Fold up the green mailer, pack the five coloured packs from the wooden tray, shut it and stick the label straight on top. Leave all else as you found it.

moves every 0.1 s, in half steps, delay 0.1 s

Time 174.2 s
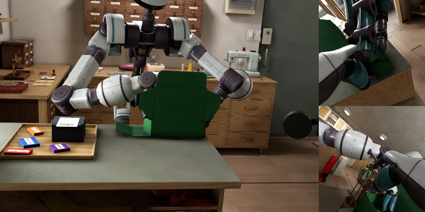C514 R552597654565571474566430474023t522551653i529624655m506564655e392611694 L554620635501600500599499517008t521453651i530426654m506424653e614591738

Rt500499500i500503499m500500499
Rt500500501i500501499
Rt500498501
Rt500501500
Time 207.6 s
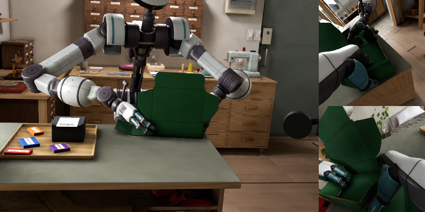C514 R501618633588547506506500400119t521468641i530647642m506646644e349589709 L552620635500600500600500508026t520465654i530418654m506418654e611591735

Rt500505502i500494503m500498501
R500500500t500506503i500494503m500498501
Rt500506503m500498501
R500500500t500507503i500494503m500498501
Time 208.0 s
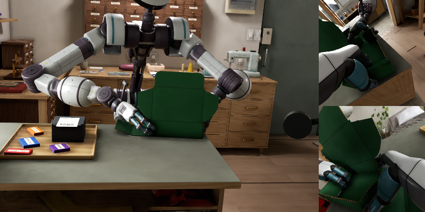C514 R501618634588547505506500400119t521471642i530643644m506643645e349589709 L552620635500600500600500508026t520465654i530418654m506418654e611591735

Rt500507503m500497501 Lt501496499
R500502500t500508503i500493503m500497501
Rt500508503i499492503m500497501
R500502498i499491504m500497502
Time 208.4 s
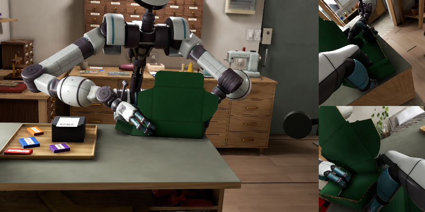C514 R501618634588547506506500400119t521473643i531643645m506641646e349589709 L552620635500600500600500508026t521465654i530418654m506418654e611591735

R498500498
Rm500496502
hold
hold
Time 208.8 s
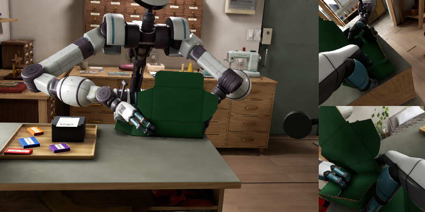C514 R500618633588547506507500400119t521475644i530643645m506641647e349589709 L552620635500600500600500508025t521464653i530418654m506418654e611591735

Rt498504502i500494503m500497501 L502500500t501494499i500502500
Rt500501500i500499501m500499500 Lt502483496i500508498m500504499
Rt499500500i500500499m500501500 L504500499t504471491i500516496m500508498
Rt500499499i500500499m500501499 Lt505464486i500521493m500512496
Rt498499499i500499500 L500498502i500516494
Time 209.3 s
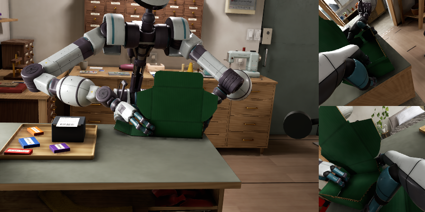C514 R500618633588547506507500400119t519474644i530646643m506643647e348588709 L553621635500600500600500508005t522453651i530428652m506425652e612591735

Rt498499499 L498498500t504473488i499515494m500507497
Rt500500499 L500498500
Rt502500499 L500498500t503474489i499516494m501507498
Rt503500500i501497502 L502496500
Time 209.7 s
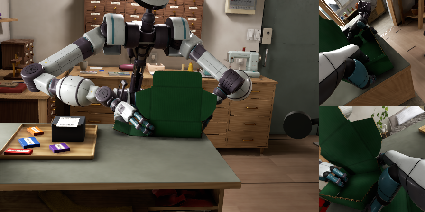C514 R500618633588547506506501400119t519473643i530647642m506643646e348588709 L553620635500600500600500508004t522451651i529428652m506426652e612591736

Lt504473488i500517493m501509497
Ri501496502
Rt501500500
Ri500495502
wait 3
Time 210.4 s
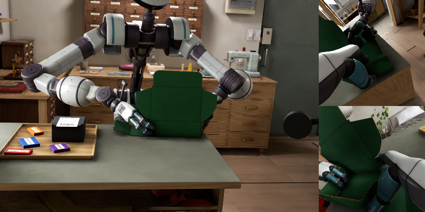C514 R500618633588547505506500400119t521472642i530645643m506643646e348589709 L554620635500600500600500508003t522451651i530428653m506426653e612590735

Rt500501500m500499500
Ri500496502
hold
Rt499500500
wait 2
L500502500
L500504500
Rt499501501 L500506500
Ri500496503 L500506500
L498506500t503474489i499517494m500510496
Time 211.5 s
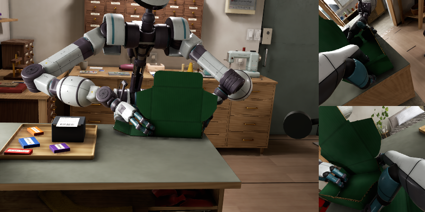C514 R500618633588547506506500400119t520473643i530645643m506643646e349589709 L554621635499600500600500508003t522451651i530428653m506426653e612591736

L498508500
Rt500501500i500494502
L500510500
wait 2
L500512498
L500516498
Rt501500500 L500518498
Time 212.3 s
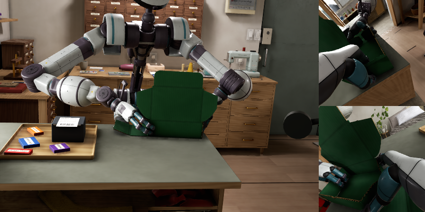C514 R500618633588547506506500400119t520473643i530645643m506643646e349589709 L553621635499600500600501508003t521452651i529429653m506427653e612591736

L500522498
Ri500495503
Lt504472487m500507497
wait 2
Rt497496498i500498500m500503498 L500516498
R502502500t498490495i500503496m500509493 L500512498
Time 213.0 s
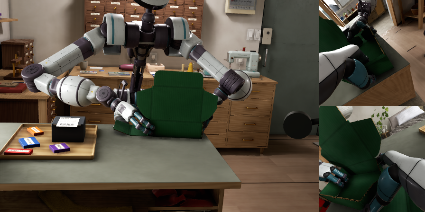C514 R500618633588547505506500400119t521472643i530645643m506643646e349589709 L553621635499600500600501508003t521451651i529429653m505427652e612591736

R492502500t499490490i500508492m500512490 L499508496
R477500499t502494493i500510491m500509493 L500504498
R465498499t502498496i500507494m500504497 L500502498
R461496500i500502499
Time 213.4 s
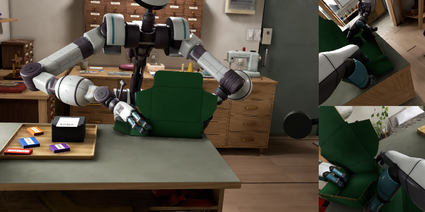C514 R496618634588547506506500400119t520462635i530654634m506654637e346586711 L553621635499600500600501508003t521451651i529428653m505427653e612591736

R447492503i500499502
R433488504
R427478512497496503500
R435468520493490504500
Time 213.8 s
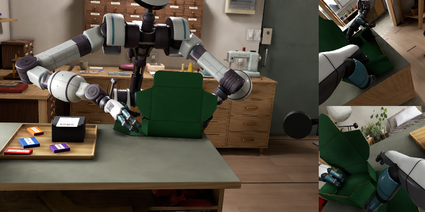C514 R484615635588548506507499400119t521462634i530654636m506654637e337576716 L553621635499600500600501508003t521451651i529428653m505427653e612591736

R455452528487482507500
R477442536484476510500
R487436535480474512500e477412497
R490438537482474512500e480426502 Le506496501
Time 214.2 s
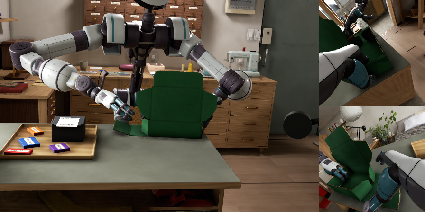C514 R477604642583554512521489403119t521462634i530653636m506654637e329558717 L553621635499600500600501508003t521451651i529428653m505426653e612591735

R489446535484476512500e483440508
R493448532484478510500
R497462525487482507500
R501472516493486504500
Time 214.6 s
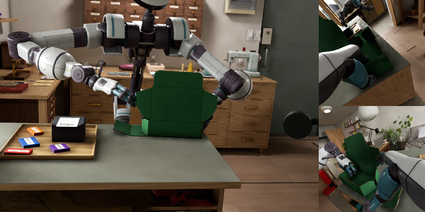C514 R475594648577562517536480409119t521462634i530653636m506654637e326547719 L553621635499600500600501508003t521451651i529428653m505426653e612590735

R502486508497492503500
hold
hold
hold
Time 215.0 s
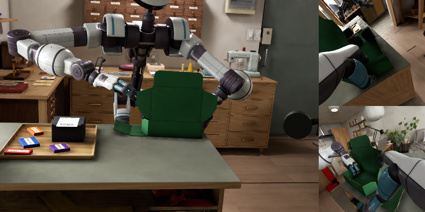C514 R475592649575563519540479411119t521462634i530653636m506654637e326546719 L553621635499600500600501508003t521451651i529428653m505426653e612590735

Rt500501501i500500501m500500501
Rt501504505i500495506m500497503
Rt501512511i500488511m500490509
Rt500518514i500481514m500482514
Rt500519512i500481512m500486512
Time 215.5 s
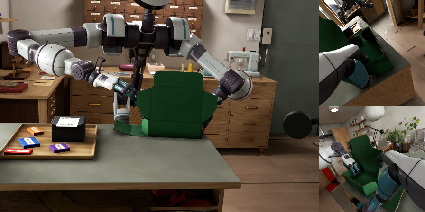C514 R475592649575563519540479411119t522469642i530647644m506649643e326546719 L553621635499600500600501508003t521451651i529428653m505426653e612590735

Rt502513507m500485509
Rt500507503
hold
hold
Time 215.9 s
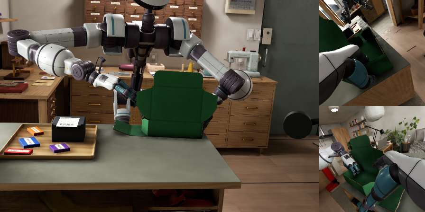C514 R475592649575563519540479411119t522485652i530629654m506631654e326546719 L553621635499600500600501508003t521451651i529428653m505426653e612590735

R508498500494498501500t499503501i500497501m500496500 L502502498500496500500
R518496500488496503500t499505501i500495500m500495500 L501502496500492500500
R531494502481492506500m500495500 L501502496500488500500
R539494502475490507500t500504501m500495500 L501502496500486500500
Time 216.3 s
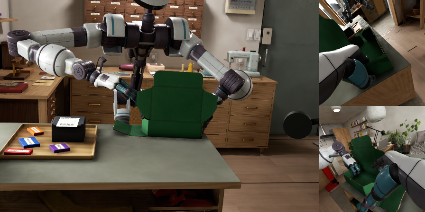C514 R477592649574565517542475413115t521489653i530623656m506627654e327548717 L553621634499600500599501511003t521451651i529428653m505426653e613591736

R547492502469488509500t500504500m500495500 L503504495500488498500
R552492503467488509500t500505500m500495500 L501504496500492498500
R552490503467488509500t500505500i500509497m500495500 L502504498500496500500
R550492504467488507500t500505500m500495500
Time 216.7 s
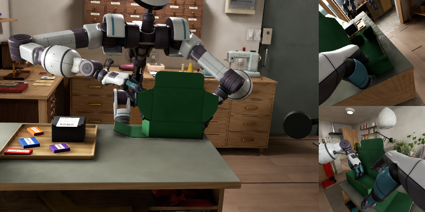C514 R487591650568572508551460424104t521495653i530618657m506621654e333554711 L554621634500600500598500518003t521451651i529429653m505426653e613591737

R550490504465488508500t500505500m500495500e528524467
R552492505467488509500t500505500m500495500e531524465 L500504498
R554490505467488509500t500505500m500495500
R557494506467488509500t500505500m500495500
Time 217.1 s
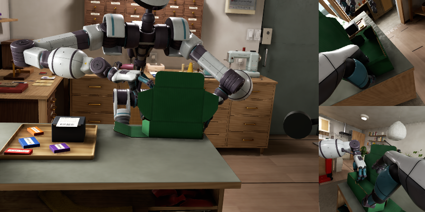C514 R497589650564577496560447440097t521501653i529622656m506615654e339559703 L554621634499600500598501518003t521451651i529429653m505426653e613591737

R562496505467486507500t500505500m500495500
R573498505466486505500t500505500m500495500
R583506505474490502500t500505500m500495500
R589514505482492500500t500504500m500495500
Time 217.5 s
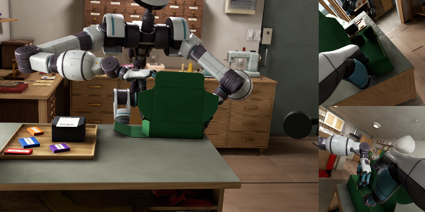C514 R511588651561578483567438460088t521507653i529622656m506609654e350568695 L554621634499600500598501518003t521451651i529429653m505426653e613591737

R591518505487494499500t500504500m500495500
R591520505489496496500t500504500m500495500e580564464 Lt506473488i501516493m501510496
R591522503491496496500t500504500m500495500
R588520501490496494500t500503500m500495500
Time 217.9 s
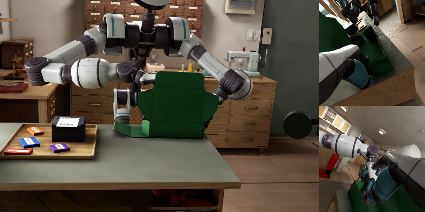C514 R529592652563575479568434468080t521512653i529622656m506603654e366580686 L554621633499600500598501518003t521451651i530429653m506426653e613591737

R586518502491496496500t500503500m500495500
R580516503491496496500t500503500m500495500
R564510501t500503500m500495500
R543510501495498497500t500503500m500495500
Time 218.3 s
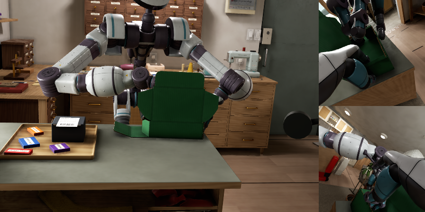C514 R547595652565572477567431474073t521515653i529622656m506597654e382590683 L554621633499600500598501518003t521451651i530429653m506426653e613591737

R520506500t500503500m500495500
R508504500m500495500
R500500500t500502500m500495500
Rt500502500m500495500
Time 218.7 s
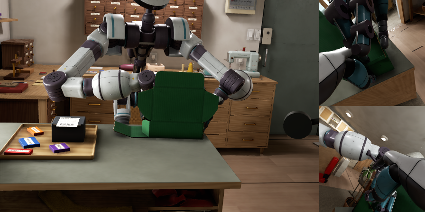C514 R551596652566571476567430476067t521518653i529622656m506590654e384592682 L554621633499600500598501519003t521451651i530429653m506426653e613591737

Rt500503500m500495500
Rm500495500
Rt500503500m500495500
Rm500495500
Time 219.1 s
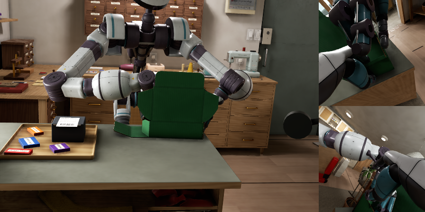C514 R551596652566571476567429476062t521521653i529622656m506584654e384592683 L554621633499600500598501519003t521451651i530429653m506426653e613591737

Rt500502500m500495500
Rt500502500m500495500
Rt500503500m500495500
Rm500495500
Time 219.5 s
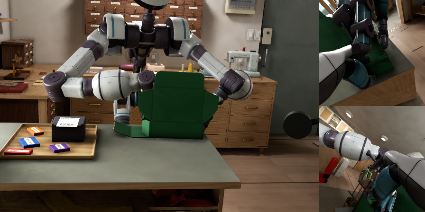C514 R551596652566571476567429476056t521523653i529622656m506578654e384592683 L554621633499600500598501519003t521451651i530429653m506426653e613591737

Rt500503500m500495500
Rt500503500m500495500
Rm500495500 Lt506472488
Rt500503500m500495500
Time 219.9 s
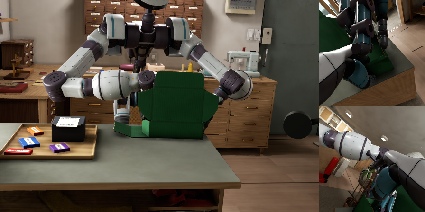C514 R551596652566571476567429476050t521526653i529622656m506572654e384592683 L554621633499600500598501519003t521451651i530429653m506426653e613591737

Rt500503500m500495500
Rt500503500m500495500
Rt500503500
Rt500503500
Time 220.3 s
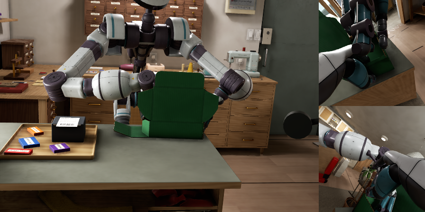C514 R551596652566571476567429476044t521529653i529622656m506566655e384592683 L554621633499600500598501519003t522451651i530429653m506426653e613591737

Rt500503500
Rt500503500
Rt500503500
Rt500503500
Rt500503500
Rt500503500
Rt500503500
Rt500503500
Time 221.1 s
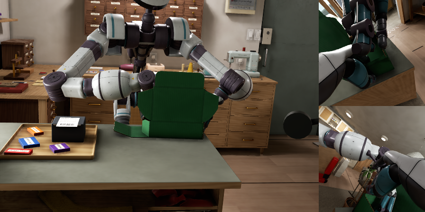C514 R551596652566571476567429476036t522537653i529622656m506565655e384592683 L554621633499600500598501518003t522451651i530429653m506426653e613591737

Rt500503500
Rt499503500 Lt507472487
Rt499503500
Rt500503500
Rt500503500
Rt500503500
Rt500503500
Rt500503500
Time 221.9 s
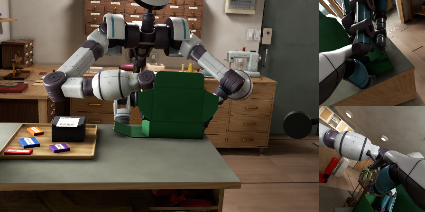C514 R551596652566571476567429476029t522544653i529622656m506565655e384592683 L554621633499600500598501518003t522451651i530429653m506426653e613591737

Rt500503500
Rt500503500
Rt500499500m500505500
Rt501508497i500499501m500502499
Rt500499500i500504499m500505500
Ri500501498
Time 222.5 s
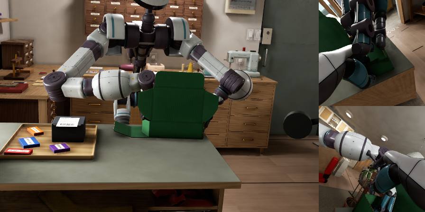C514 R551596652566571476567429476025t522549652i529622656m506567654e384592683 L554621633499600500598501518003t522451651i530429653m506426653e613591737

Ri500500499
Ri500498499
Ri500496500
Ri500496500
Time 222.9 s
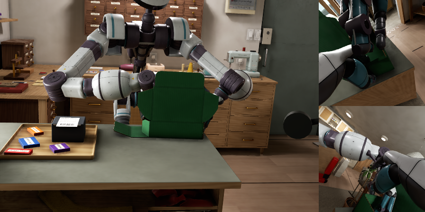C514 R551596652566571476567429476028t522546653i529620655m506570655e384592683 L554621633499600500598501518003t522451651i530429653m506426653e613591737

Ri500495500
Ri500496500
Ri500496500
Ri500496500
Ri500496500
Ri500496500
Ri500496500 Lt508472487m500511495
Ri500495500
Ri501496500
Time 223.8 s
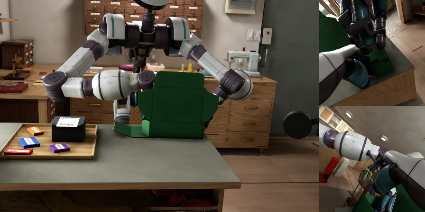C514 R551596652566571476567429476023t522546653i529609655m506570655e384592683 L554621633499600500598501518003t522451651i530429653m506426653e613591737

Ri501495500
Ri500495500
Ri500495500
Ri500495500
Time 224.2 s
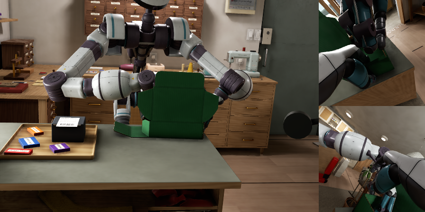C514 R551596652566571476567429476020t522546653i530603655m506570655e384592683 L554621633499600500598501518003t522451651i530429653m506426653e613591737

Ri500495500
Ri500495500
Ri500495500
Ri500495500
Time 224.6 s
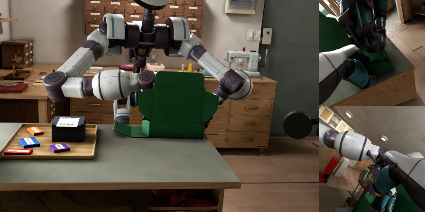C514 R551596652566571476567429476017t522546653i530597655m506570655e384592683 L554621633499600500598501518003t522451651i530429653m506426653e613591737

Ri500495500
Ri500495500
Ri500495500
Ri500495500
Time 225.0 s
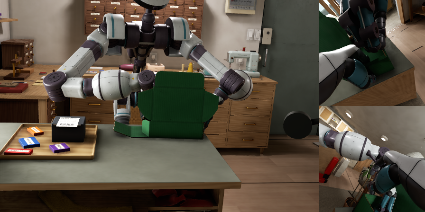C514 R551596652566571476567429476014t522546653i530591655m506570655e384592683 L554621633499600500598501518003t522451651i530429653m506426653e613591737

Ri500495500
Ri500495500
Ri500495500
Ri500495500
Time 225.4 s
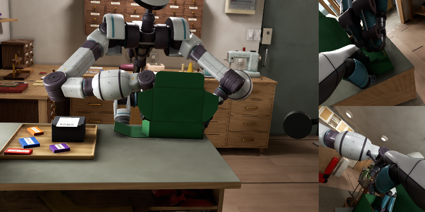C514 R551596652566571476567429476011t522546653i530585655m506570655e384592683 L554621633499600500598501518003t522451651i530429653m506426653e613591737

Ri500495500
Ri500495500
Ri500494500
Ri500494500
